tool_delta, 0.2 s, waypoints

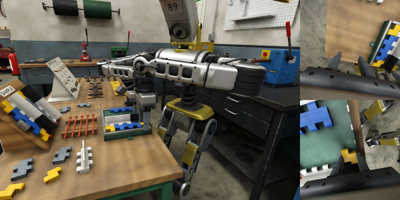R -44 357 777, 0 100 -1, 95 0 31, 38. L -16 280 533, 0 100 0, -31 0 95, 52. Base. Camera 412, 1 34 94, 100 -2 0

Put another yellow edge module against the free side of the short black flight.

R499500503500500500462 L500500500 B500500500
